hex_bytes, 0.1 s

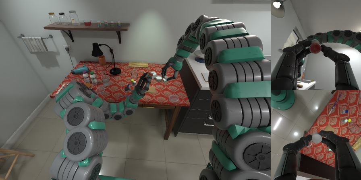R 210 463 639, -26 96 9, -56 -23 79, 19, tips 0 -18 145, 12 17 146, -12 20 147. L 71 366 503, 48 -87 13, 11 -9 -99, 18, tips 0 18 145, 12 -18 147, -12 -16 147. Camera 738, 0 67 74, 100 0 0

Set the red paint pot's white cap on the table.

79480C8F782F7B58DAF6A8008008008008008008008008008427BD81381080080FF96800800800800800800800800800
